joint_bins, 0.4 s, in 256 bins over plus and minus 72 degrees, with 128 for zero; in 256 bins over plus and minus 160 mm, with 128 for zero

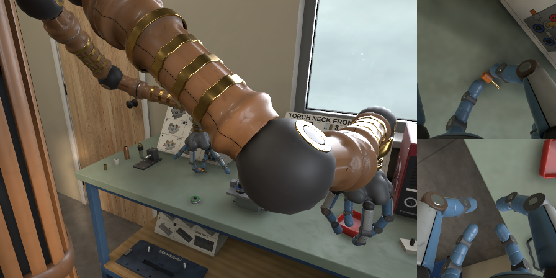R joints 85 57 -98 96 57 -86 63, 566 -541 128, 0 1 -100, 66 -75 0, 50, tips 0 -35 179, 35 0 179, 0 35 179, -35 0 179. L joints 49 52 -108 92 51 -77 -107, 599 172 20, -1 0 -100, 94 33 -1, 23, tips 0 22 179, 145 0 159, 0 -21 179, -146 0 157. Torso joints 581. Base. Camera -91 -793 606, 57 74 -35, 79 -61 -1

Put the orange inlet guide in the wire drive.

128 128 128 128 128 128 128 65 128 128 128 128 128 128 128 128 128 128 128 128 128 128 128 127 128 128 128 22 128 125 128 128 128 128 128 132 128 128 128 128 128 128 128 128
